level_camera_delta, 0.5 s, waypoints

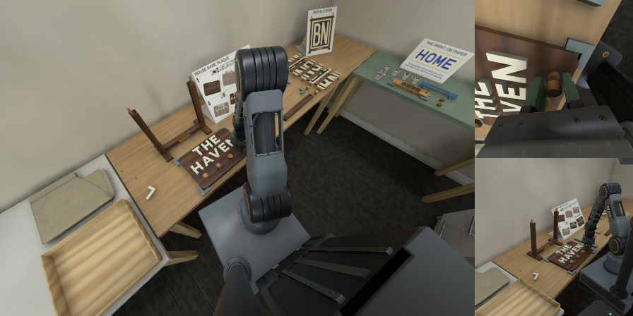R 19 691 463, 0 100 0, 93 0 -38, 31. Base. Head -31 60. Camera 1497, 0 87 50, 100 0 0

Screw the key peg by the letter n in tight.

R500500500500380500500 B500500500
